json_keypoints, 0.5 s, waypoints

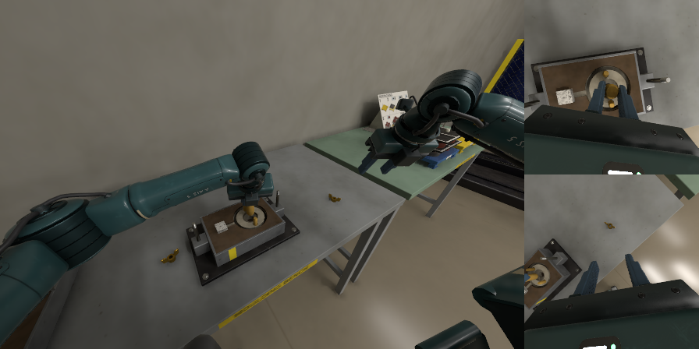R 403 -413 242, 42 -12 -90, -29 -96 -1, 48. L 502 -102 125, 45 -6 -89, -14 -99 0, 23. Base. Camera 115 -25 477, 80 -24 -55, -28 -96 0
{"right": {"points": [352.4, -398.7, 349.8, 412.8, -380.7, 242.2, 393.2, -445.9, 241.8]}, "left": {"points": [448.7, -94.5, 232.3, 499.3, -123.3, 125.3, 505.3, -81.0, 125.3]}, "base": [0.0, 0.0, 0.000]}

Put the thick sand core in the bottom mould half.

{"right": {"points": [352.1, -398.2, 350.0, 412.6, -380.2, 242.3, 392.9, -445.4, 241.9]}, "left": {"points": [449.1, -93.6, 221.0, 500.2, -119.6, 113.9, 505.3, -83.1, 113.9]}, "base": [-0.1, -0.1, 0.000]}
